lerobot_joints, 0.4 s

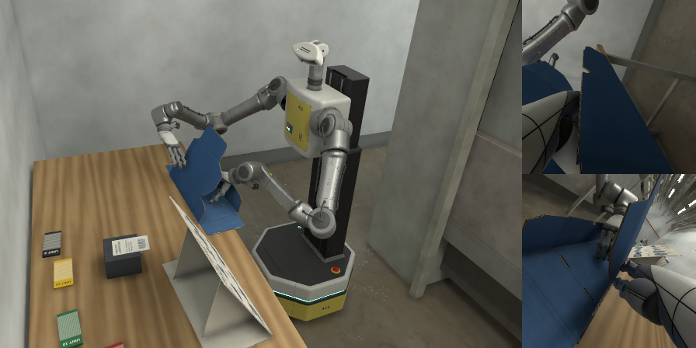R joints 43 33 -16 96 86 -88 -63, 664 -148 58, 23 23 -95, -24 96 17, 40, tips 30 105 101, 29 154 105, 5 167 110, -19 156 105. L joints 24 43 -42 133 31 -57 -26, 564 95 19, 64 -4 -76, -6 99 -10, 59, tips 12 -13 134, 25 -89 135, 7 -89 135, -11 -90 132. Torso joints 603. Base. Camera 1030 1543 1009, -38 -78 -50, -91 41 5
{"right_j1.pos": 42.7, "right_j2.pos": 33.3, "right_j3.pos": -15.7, "right_j4.pos": 96.0, "right_j5.pos": 86.4, "right_j6.pos": -88.4, "right_j7.pos": -62.7, "right_grip.pos": 38, "right_thumb_x.pos": 30.4, "right_thumb_y.pos": 104.5, "right_thumb_z.pos": 101.3, "right_index_x.pos": 29.1, "right_index_y.pos": 154.1, "right_index_z.pos": 104.9, "right_middle_x.pos": 4.8, "right_middle_y.pos": 166.6, "right_middle_z.pos": 109.6, "right_ring_x.pos": -19.1, "right_ring_y.pos": 156.0, "right_ring_z.pos": 105.4, "left_j1.pos": 24.4, "left_j2.pos": 42.6, "left_j3.pos": -42.1, "left_j4.pos": 132.7, "left_j5.pos": 31.3, "left_j6.pos": -57.1, "left_j7.pos": -26.3, "left_grip.pos": 57, "left_thumb_x.pos": 12.4, "left_thumb_y.pos": -13.1, "left_thumb_z.pos": 134.2, "left_index_x.pos": 25.0, "left_index_y.pos": -88.7, "left_index_z.pos": 135.3, "left_middle_x.pos": 6.5, "left_middle_y.pos": -88.8, "left_middle_z.pos": 135.2, "left_ring_x.pos": -11.2, "left_ring_y.pos": -89.6, "left_ring_z.pos": 131.6, "t1.pos": 603.4, "forward.pos": 0.0, "left.pos": 0.0, "turn_left.pos": 0.0}

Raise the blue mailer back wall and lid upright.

{"right_j1.pos": 40.5, "right_j2.pos": 34.4, "right_j3.pos": -16.5, "right_j4.pos": 101.8, "right_j5.pos": 82.1, "right_j6.pos": -86.6, "right_j7.pos": -61.9, "right_grip.pos": 38, "right_thumb_x.pos": 30.3, "right_thumb_y.pos": 104.5, "right_thumb_z.pos": 101.0, "right_index_x.pos": 31.1, "right_index_y.pos": 152.9, "right_index_z.pos": 106.0, "right_middle_x.pos": 4.9, "right_middle_y.pos": 167.8, "right_middle_z.pos": 108.4, "right_ring_x.pos": -19.1, "right_ring_y.pos": 156.1, "right_ring_z.pos": 105.4, "left_j1.pos": 24.3, "left_j2.pos": 42.4, "left_j3.pos": -42.6, "left_j4.pos": 131.8, "left_j5.pos": 31.6, "left_j6.pos": -56.8, "left_j7.pos": -26.7, "left_grip.pos": 43, "left_thumb_x.pos": 13.4, "left_thumb_y.pos": -19.9, "left_thumb_z.pos": 134.0, "left_index_x.pos": 28.0, "left_index_y.pos": -86.7, "left_index_z.pos": 136.3, "left_middle_x.pos": 6.3, "left_middle_y.pos": -89.1, "left_middle_z.pos": 135.9, "left_ring_x.pos": -11.2, "left_ring_y.pos": -89.4, "left_ring_z.pos": 131.5, "t1.pos": 602.6, "forward.pos": 0.2, "left.pos": 0.0, "turn_left.pos": 0.0}
